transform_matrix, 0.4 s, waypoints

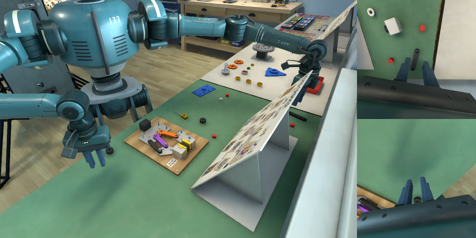R 407 -106 879, 0 0 -100, -21 -98 0, 20. L 422 687 891, 0 0 -100, -28 96 0, 30. Base. Camera 881 -31 1352, -73 30 -61, 40 92 -2
right matrix: 0.977 -0.213 0.002 0.407 -0.213 -0.977 0.001 -0.106 0.002 -0.002 -1.000 0.879; gripper: 0.020
left matrix: -0.960 -0.280 0.002 0.422 -0.280 0.960 0.003 0.687 -0.003 0.002 -1.000 0.891; gripper: 0.030
base: 0.000 0.000 0.000

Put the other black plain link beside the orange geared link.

right matrix: 0.977 -0.213 0.002 0.407 -0.213 -0.977 0.001 -0.106 0.001 -0.002 -1.000 0.879
left matrix: -0.960 -0.280 0.003 0.423 -0.280 0.960 0.004 0.687 -0.004 0.003 -1.000 0.833
